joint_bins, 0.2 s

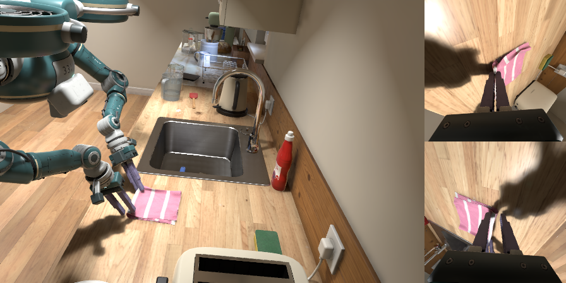R joints 34 53 -70 111 -143 53 149, 343 -152 937, 39 24 -89, -92 0 -40, 22. L joints 51 21 -100 97 8 -50 7, 355 -38 937, 53 -41 -74, 81 0 59, 3. Torso joints 715. Camera 535 -920 1576, 4 89 -45, 99 1 11

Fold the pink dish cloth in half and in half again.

136 124 128 119 146 133 118 80 128 128 128 128 128 128 128 0 128
